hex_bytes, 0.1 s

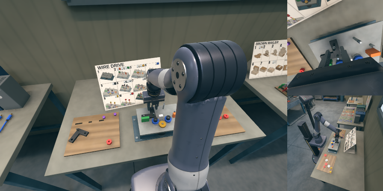R 51 559 442, 0 100 0, 99 0 16, 34. Base. Head -10 46. Camera 677, 0 72 70, 100 0 0

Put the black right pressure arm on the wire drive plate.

7F074D7688027F5863B08800800800800800
